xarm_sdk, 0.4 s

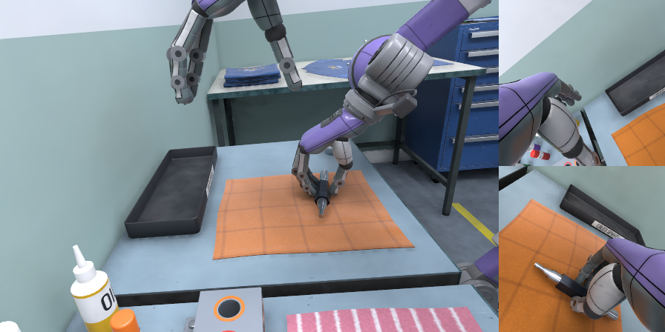R 469 5 820, 0 0 -100, 98 -21 0, 19, tips 16 31 123, 21 65 125, 4 65 125, -13 61 121. L 585 136 1031, 0 0 -100, -100 0 0, 96, tips 15 12 123, 21 -106 124, 4 -106 125, -13 -107 122. Base. Camera 564 499 1096, 5 -91 -41, -100 -2 -9
right.set_servo_cartesian([469.0, 5.1, 819.5, -179.9, 0.2, 78.1])
right.set_gripper_position(169)
right.move_thumb(15.8, 31.0, 123.5)
right.move_index(21.4, 64.8, 124.9)
right.move_middle(4.0, 65.3, 124.6)
right.move_ring(-12.9, 60.7, 121.2)
left.set_servo_cartesian([585.1, 135.7, 1030.8, -180.0, 0.0, -90.0])
left.set_gripper_position(850)
left.move_thumb(15.0, 12.0, 123.1)
left.move_index(21.1, -105.7, 124.2)
left.move_middle(4.0, -106.2, 125.3)
left.move_ring(-12.6, -106.9, 121.5)
base.move(0.0, 0.0, 0.0)

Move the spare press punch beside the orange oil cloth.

right.set_servo_cartesian([469.7, 4.8, 825.9, -179.9, 0.2, 78.1])
right.set_gripper_position(23)
right.move_thumb(17.0, 53.8, 116.3)
right.move_index(20.4, 49.5, 120.8)
right.move_middle(4.3, 58.6, 122.2)
right.move_ring(-11.8, 58.1, 121.0)
base.move(-0.1, -0.1, 0.0)
